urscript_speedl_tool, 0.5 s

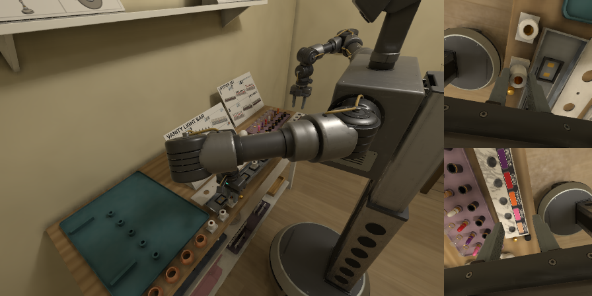R 430 540 1137, 0 100 0, 79 0 -61, 45. L -6 658 550, 0 100 -1, -77 1 63, 26. Base. Camera 722, -4 59 81, 100 7 0

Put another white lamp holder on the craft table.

speedl(in_tool([0.000, 0.000, 0.000, 0.00, 0.00, 0.00]), a=5) # right
rq_move(151) # right
speedl(in_tool([0.001, -0.002, 0.041, -0.01, -0.01, 0.00]), a=5) # left
rq_move(208) # left
set_base([0.000, 0.000, 0.000])
